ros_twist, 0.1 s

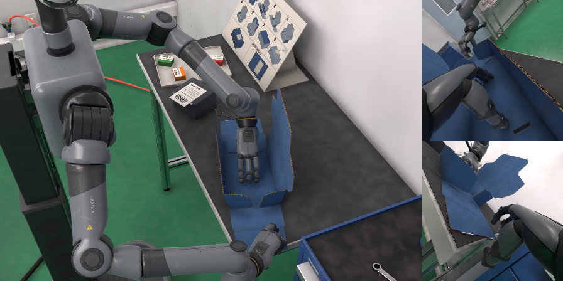R 474 -401 11, 54 19 -82, 63 55 54, 37, tips 17 9 114, 27 83 116, 6 44 75, -13 40 67. L 508 -85 17, 0 -3 -100, 27 96 -3, 96, tips 18 11 122, 29 -105 124, 6 -107 125, -18 -107 121. Base. Camera 51 -1138 1271, 22 67 -70, 94 -33 -2

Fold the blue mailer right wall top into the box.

right_twist: {linear: {x: 0.093, y: 0.020, z: -0.019}, angular: {x: -0.12, y: -0.09, z: -0.02}}
right_gripper: {position: 0.037}
right_thumb: {thumb_x: 0.000, thumb_y: 0.000, thumb_z: 0.000}
right_index: {index_x: 0.000, index_y: 0.000, index_z: 0.000}
right_middle: {middle_x: 0.000, middle_y: 0.000, middle_z: 0.000}
right_ring: {ring_x: 0.000, ring_y: 0.000, ring_z: 0.000}
left_twist: {linear: {x: 0.000, y: 0.000, z: 0.000}, angular: {x: 0.00, y: 0.00, z: 0.00}}
left_gripper: {position: 0.085}
left_thumb: {thumb_x: 0.000, thumb_y: 0.000, thumb_z: 0.000}
left_index: {index_x: 0.000, index_y: 0.000, index_z: 0.000}
left_middle: {middle_x: 0.000, middle_y: 0.000, middle_z: 0.000}
left_ring: {ring_x: 0.000, ring_y: 0.000, ring_z: 0.000}
cmd_vel: {linear: {x: 0.000, y: 0.000}, angular: {z: 0.00}}
